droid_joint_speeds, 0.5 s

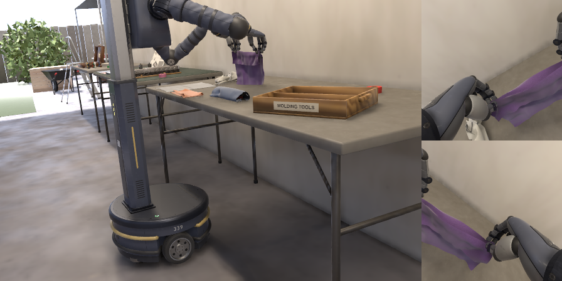R joints 59 41 -66 111 27 -71 64, 596 -123 989, 23 8 -97, 97 7 23, 0, tips 16 42 123, 21 57 125, 5 57 125, -12 52 122, -28 54 109. L joints 35 15 -38 112 2 -91 45, 582 81 992, 23 -5 -97, -97 -8 -23, 0, tips 17 -44 122, 21 -58 125, 4 -56 124, -12 -53 122, -27 -55 109. Torso joints 736. Base. Camera -622 -1959 1086, 43 87 -25, 89 -46 -8

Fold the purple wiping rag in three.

[-0.17, 0.11, -0.03, 0.22, -0.15, -0.02, 0.13, 1.00, 0.000, 0.000, 0.000, 0.000, 0.000, 0.000, 0.000, 0.000, 0.000, 0.000, 0.000, 0.000, 0.000, 0.000, 0.000, -0.23, 0.04, -0.07, 0.20, -0.14, -0.02, 0.10, 1.00, 0.000, 0.000, 0.000, 0.000, 0.000, 0.000, 0.000, 0.000, 0.000, 0.000, 0.000, 0.000, 0.000, 0.000, 0.000, 0.001, 0.000, 0.000, 0.000]
